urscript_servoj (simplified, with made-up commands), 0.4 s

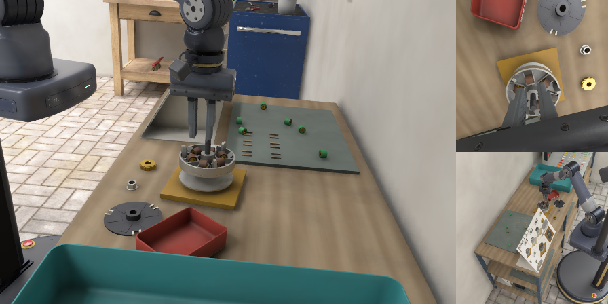R joints 14 50 74 0 56 67, 568 -127 140, 0 0 -100, -99 -15 0, 19. Torso joints 587. Base. Camera 796 -797 445, -22 87 -44, 96 28 7
servoj([0.2459, 0.8805, 1.2860, 0.0001, 0.9760, 1.1765])
rq_move(210)
set_torso([0.587])
set_base([0.000, 0.000, 0.0000])

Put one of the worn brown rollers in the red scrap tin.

servoj([0.2350, 0.8815, 1.2761, -0.0024, 0.9871, 1.2482])
set_base([0.000, 0.000, 0.0001])
